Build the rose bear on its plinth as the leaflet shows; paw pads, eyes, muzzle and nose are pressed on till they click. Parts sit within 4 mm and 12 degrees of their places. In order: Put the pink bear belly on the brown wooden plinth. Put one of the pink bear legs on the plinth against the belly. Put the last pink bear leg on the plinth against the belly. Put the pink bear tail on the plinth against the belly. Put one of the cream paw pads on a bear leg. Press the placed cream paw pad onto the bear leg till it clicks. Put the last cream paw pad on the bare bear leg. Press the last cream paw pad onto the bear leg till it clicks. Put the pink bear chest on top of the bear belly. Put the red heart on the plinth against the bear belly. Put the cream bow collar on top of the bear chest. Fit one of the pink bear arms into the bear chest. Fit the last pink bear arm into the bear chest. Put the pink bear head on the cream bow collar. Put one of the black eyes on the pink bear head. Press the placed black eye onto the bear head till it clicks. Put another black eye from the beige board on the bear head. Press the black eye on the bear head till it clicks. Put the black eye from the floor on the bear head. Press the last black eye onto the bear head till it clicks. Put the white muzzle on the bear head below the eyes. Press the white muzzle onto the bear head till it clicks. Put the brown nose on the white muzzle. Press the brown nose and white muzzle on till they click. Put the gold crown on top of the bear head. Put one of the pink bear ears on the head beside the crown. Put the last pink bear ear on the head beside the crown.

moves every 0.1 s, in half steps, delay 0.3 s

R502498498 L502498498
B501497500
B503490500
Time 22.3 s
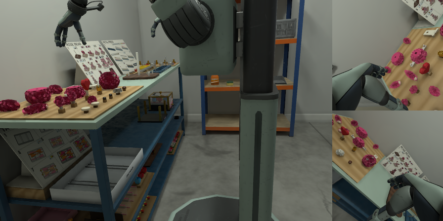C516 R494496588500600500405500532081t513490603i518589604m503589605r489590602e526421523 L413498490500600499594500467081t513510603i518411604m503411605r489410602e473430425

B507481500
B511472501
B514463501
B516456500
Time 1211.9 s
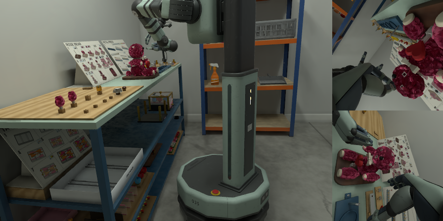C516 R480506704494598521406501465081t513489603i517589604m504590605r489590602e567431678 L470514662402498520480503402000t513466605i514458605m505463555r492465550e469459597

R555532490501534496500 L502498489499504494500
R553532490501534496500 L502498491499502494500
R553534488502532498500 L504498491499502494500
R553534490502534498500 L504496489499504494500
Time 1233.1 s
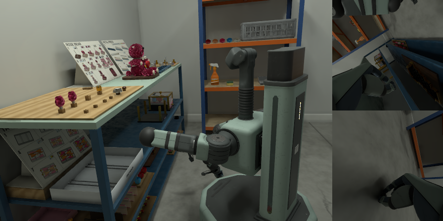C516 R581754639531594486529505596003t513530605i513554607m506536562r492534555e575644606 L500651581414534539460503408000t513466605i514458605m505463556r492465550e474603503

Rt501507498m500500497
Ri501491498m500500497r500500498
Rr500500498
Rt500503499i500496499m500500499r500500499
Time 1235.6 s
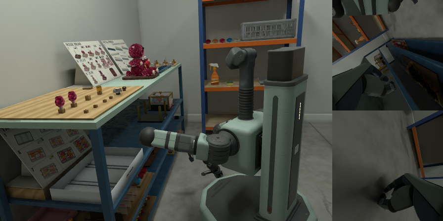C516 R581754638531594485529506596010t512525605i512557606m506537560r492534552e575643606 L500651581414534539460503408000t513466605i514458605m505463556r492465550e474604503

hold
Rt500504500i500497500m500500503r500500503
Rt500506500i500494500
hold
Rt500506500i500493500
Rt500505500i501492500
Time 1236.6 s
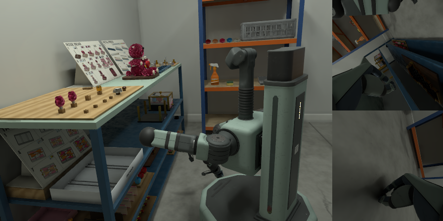C516 R581754639531594485529505596003t512530606i512554607m506536562r492534555e575643606 L500651581414534539460503408000t513466605i514458605m505463556r492465550e474604503

Rm500500497
hold
Rm500500497r500500498
hold
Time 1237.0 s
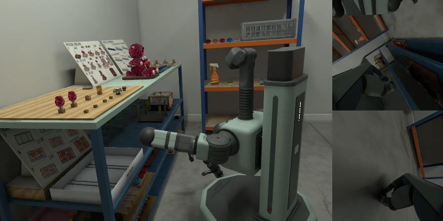C516 R581754638531594485529505596002t513531604i513554606m506537559r492534553e575643606 L500651581414534539460503408000t513466605i514458605m505463556r492465550e474604503

R502498500 L500498500
R502490500m500500499r500501499e502492500 L500488500e500490500
R500476500t500504499i501494498r500501499e502480498 L500474498e500472502
R500462500i501495499e500466498 L502462498e500462502
R502452500e500456502 L502454500e496476493
R500444500m500500501r500500501e499446506 L500446500e492492481
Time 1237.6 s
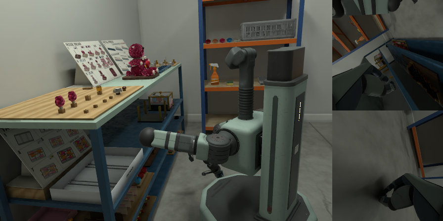C516 R582753638531594485529506596002t513530604i513554606m506537556r492534551e575642606 L500651582414534539460503408000t513466605i514458605m505463556r492465550e474603502

R500448500e499452504 L500452498e495480489
R500456502e500462500 L500458500e500466498
R500460500e500464498 L502458500e500458502
R500460500e500464498 L500460498e500460500
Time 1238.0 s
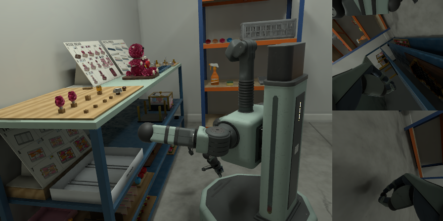C516 R582743638531594485529506596003t513530604i513554606m506537556r492535550e575632607 L500640582414534539460503408000t513466605i514458605m505463556r492465550e473598501

R500462500e499466496 L500462500e500458502
R500462500e499464496 L502462500e500458502
R502458498e500462498 L502458500e500464498
R502458500e500462500 L500458498e500460500
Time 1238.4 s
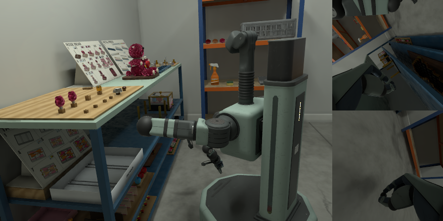C516 R582734638531594485529506596003t513530604i513554606m506537557r492535551e575623608 L500631581414534539460503408000t513466605i514458605m505463556r492465550e473589500

R500458500e500462500 L500460498e500462500
R500458498e500462498 L502458500e500466498
R500458500e500462498 L502460498e500460500
R500462500e501468496 L502464498e503452505
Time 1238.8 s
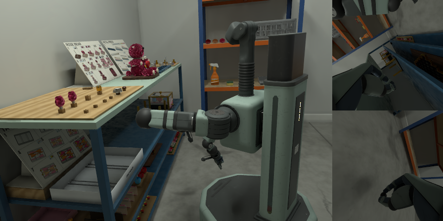C516 R582725638531594485529506596003t513530604i513554606m506537557r492535551e575614607 L500622581414534539460503408000t513466605i514458605m505463556r492465550e473579501

R500472500e502476491 L502472500e508434517
R502484500e500488492 L500482500e507452513
Le500488502
hold
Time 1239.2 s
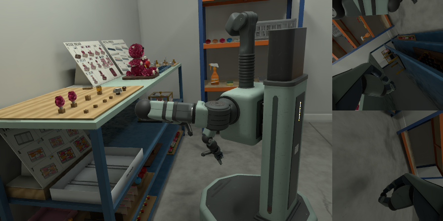C516 R582716638531594485529506596003t513530604i513554606m506537557r492535551e575605607 L500614581414534539460503408000t513466605i514458605m505463556r492465550e474570501

hold
hold
R500496500
hold
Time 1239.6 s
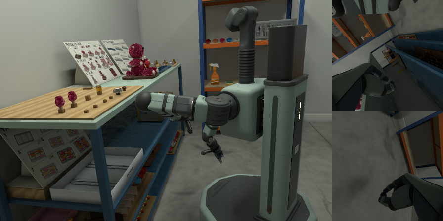C516 R582715638531594485529506596003t513530604i513554606m506537557r492535551e575604606 L500612582414534539460503408000t513466605i514458605m505463556r492465550e475563503

R500492500 L500494498e500498500
R500486500e500490500 L500488498e500490500
R500480500e500484498 L502480498e500482500
R502474500e500478498 L502474500e500476500
R502468498e500472498 L502468500e500472500
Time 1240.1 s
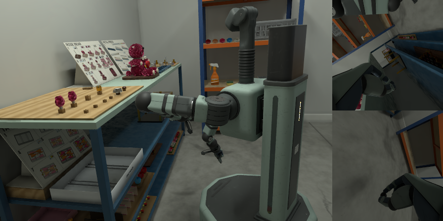C516 R582714638531594485529506596003t513530604i513554606m506537557r492535551e575603606 L500611582414534539460503408000t513466605i514458605m505463556r492465550e474563503

R500462498e500466498 L500462498e500466498
R500456500e500460500 L500458498e497468495
R500450500e500454502 L502452500e494480489
R500446500e499448504 L502446500e493488485
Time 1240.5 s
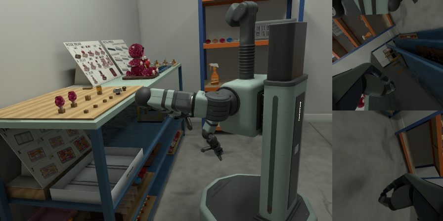C516 R582708638531594485529506596003t513530604i513554606m506537557r492535551e575598606 L500606582414534539460503408000t513466605i514458605m505463556r492465550e474558503

R500450500e498452502 L500450498e495478489
R502456500e500460500 L500458498e500460498
R502458498e500462500 L502458500e500460500
R500458498e500462498 L502456500e500464498
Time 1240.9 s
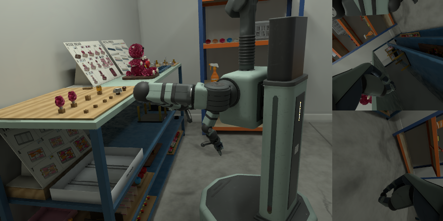C516 R582698638531594485529506596003t513530604i513554606m506537557r492535551e575587607 L500595582414534539460503408000t513466605i514458605m505463556r492465550e473552501

R500458500e500462498 L502458498e500462498
R502456500t501505499e500460498 L502458498e500460500
R502456500e500460500 L502456498e500462498
R500458500e500462498 L500460498e500458500
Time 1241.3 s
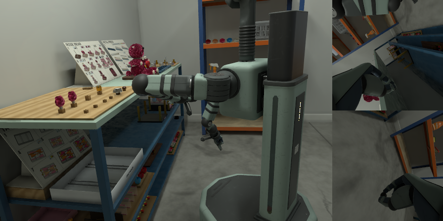C516 R582688638531594485529506596003t513530604i513554606m506537557r492535551e575577608 L500585582414534539460503408000t513466605i514458605m505463556r492465550e473543500

R500458498e500462498 L500458500e500462498
R500458498e499462496 L502458500e500456502
R502456500e500460498 L502458498e500456502
R500454500e500458500 L502454498e500464498
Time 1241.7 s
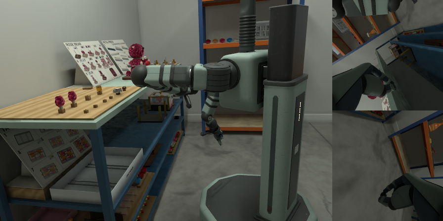C516 R582679639531594485529506596003t513530605i513554606m506537557r492535551e575568608 L500576581414534539460503408000t513466605i514458605m505463556r492465550e473534500

R500456500e500460500 L500458498e499466496
R502460498e500462498 L500462498e500458500
R502460498e499464496 L502460498e500456502
R500456500e500460498 L502456498e500464498
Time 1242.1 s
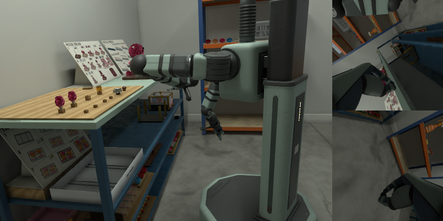C516 R582669639531594485529506596003t513530605i513554606m506537557r492535551e575558608 L500566582414534539460503408000t513466605i514458605m505463556r492465550e473524501

R500456500e500460498 L502458498e500464498
R502456500e500460500 L502458498e499468496
R502458498e500462498 L502458500e500466498
R500456498e500460498 L502458498e500464498
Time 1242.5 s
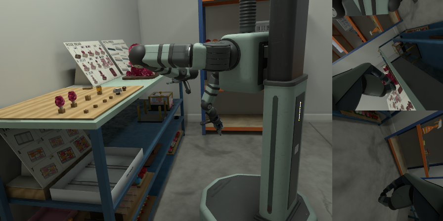C516 R582660638531594485529506596003t513530605i513554606m506537557r492535551e575549607 L500557582414534539460503408000t513466605i514458605m505463556r492465550e473515501

R500458498e499462496 L502458498e500458502
R502458500e500462498 L500460498e500462500
R502460500e500464498 L500460500e500460500
R500458500e500464498 L502460498e500458500
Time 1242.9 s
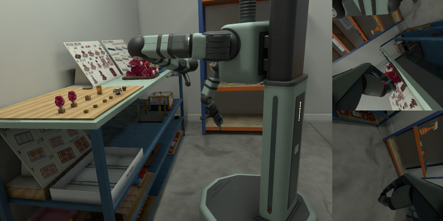C516 R582651638531594485529506596003t513530605i513554606m506537557r492535551e575540608 L500548582414534539460503408000t513466605i514458605m505463556r492465550e473506500

R500458498e500462498 L502460498e500460500
R502458500e500462498 L502460498e500464498
R502456500e500460498 L502458498e499466496
R500456498e500460498 L502456498e499466496
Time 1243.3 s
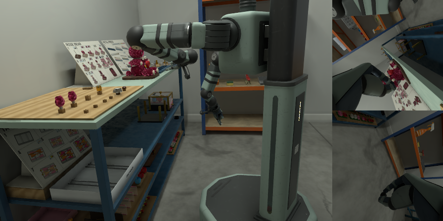C516 R582642638531594485529506596003t513530605i513554606m506537557r492535551e575531607 L500539582414534539460503408000t513466605i514458605m505463556r492465550e473496501

R500456498e500462498 L502458498e500462500
R502456500e500462498 L502458498e500462498
R502456500e500460498 L502456498e500464498
R502458498e500462498 L502460498e500460500
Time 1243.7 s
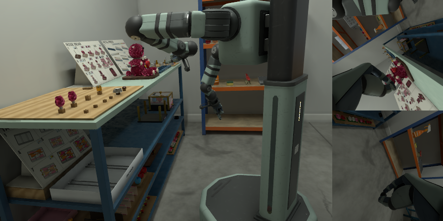C516 R581633638531594485529506596003t513530605i513554606m506537557r492535551e575522607 L500530582414534539460503408000t513466605i514458605m505463556r492465550e473487501

R500460498e499464496 L502460498e500458502
R502462500e499466496 L500462498e501452504
R502466500e501470494 L502468498e504444509
R500472498e500478492 L502474498e506446511
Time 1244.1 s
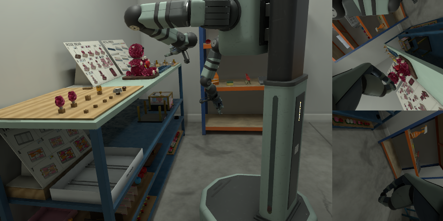C516 R582623638531594485529506596003t513530605i513554606m506537557r492535551e575512608 L500521582414534539460503408000t513466605i514458605m505463556r492465550e473478501

R500478498e499484494 L502480498e503470505
R502486500e500490498 L502486498e500492498
R502492500 Le497502497
hold
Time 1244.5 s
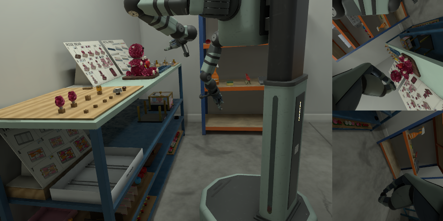C516 R581616639531594485529506596003t513530605i513554606m506537557r492535551e575506606 L500514582414534539460503408000t513466605i514458605m505463556r492465550e475465503

hold
L502498498
B503498500
B510495500
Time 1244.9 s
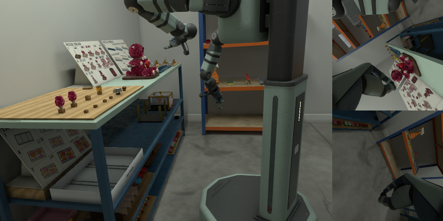C516 R582615639531594485529506596003t513530605i513554606m506537557r492535551e575504606 L500512582414534539460503408000t513466605i514458605m505463556r492465550e475463503

B520490500
B529485500
B536481501
B542478501
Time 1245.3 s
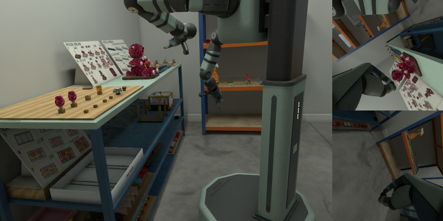C516 R581614641531594485529505596003t513530605i513554606m506537557r492535551e575504608 L499511584414534539460503408000t513466605i514458605m505463556r492465550e474464505

B547475501
B550474500
B551474500
B551474501
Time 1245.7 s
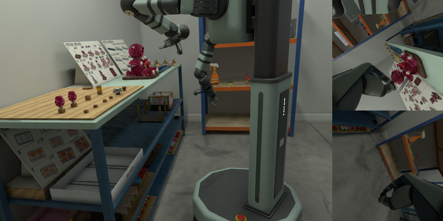C516 R574615660531594485529506596003t513530605i513554606m506537557r492535551e569504625 L492512603414534538460503408000t513466605i514458605m505463556r492465550e468464521

B548475501
B544477501
B539480500
B532483500
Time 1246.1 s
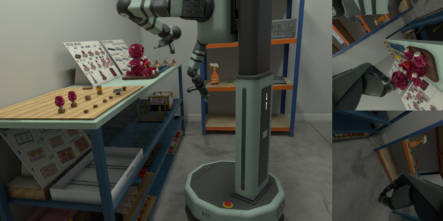C516 R565615684531594485529506596003t513530605i513554606m506537557r492535551e560504649 L484512627414534538460503408000t513466605i514458605m505463556r492465550e459464545

B524487500
B515492501
hold
hold
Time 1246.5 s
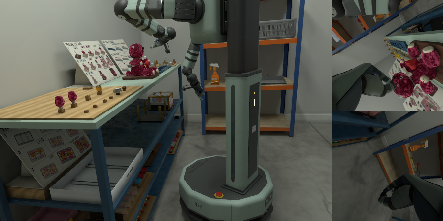C516 R559615701531594485529506596003t513530605i513554606m506537557r492535551e553504667 L478512644414534538461503408000t513466605i514458605m505463556r492465550e453463563

hold
hold
hold
hold
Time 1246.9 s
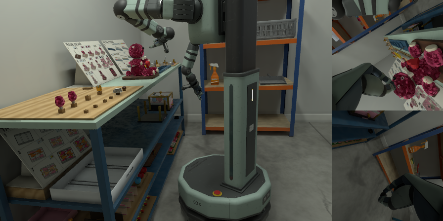C516 R558615703531594485528506596003t513530605i513554606m506537557r492535551e552504672 L477511646414534538461503408000t513466605i514458605m505463556r492465550e452463567

hold
hold
Lt500495499i500504499
Lt510492498i499491502m500501505
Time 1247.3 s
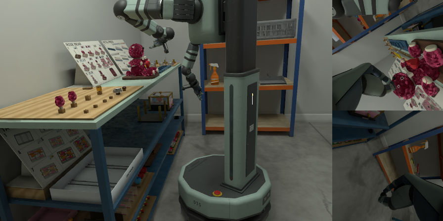C516 R558615704532594485528506596003t513530605i513554606m506537557r492535551e552504671 L477512646414534538461503408000t513466605i514458605m505463556r492465550e451464567

Lt528480491i498463501m499496527r500504512
Lt538469479i503437489m498464549r498488541
Lt531463469i506434477m498417533r495446549
Lt508463465i507455476m499412504r493410519
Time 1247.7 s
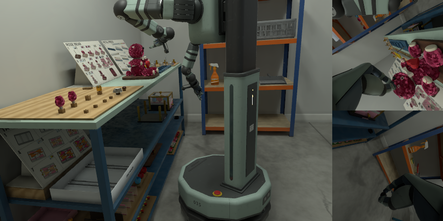C516 R558615703531594485528506596003t513530605i513554606m506537557r492535551e552504671 L477512646414534538461503408000t517464605i513453606m505464558r492465550e452464567

Lt497474475i507480484
Lt495488489m501486491r499466487
Lt497499500i500502502m500505504r500494495
Lt498512508i494527517m500539516r501520511
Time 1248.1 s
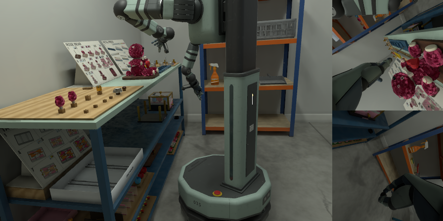C516 R558615703531594485528506596003t513530605i513554606m506537557r492535551e552504671 L477512646414534538461503408024t553422571i518386589m503384597r486402599e452464567

Lt491524510i493556521m500573499r503556509
Lt481534506i495564514m501574472r505578482
Lt474536497i499550502m502549460r505562461
Lr503529459
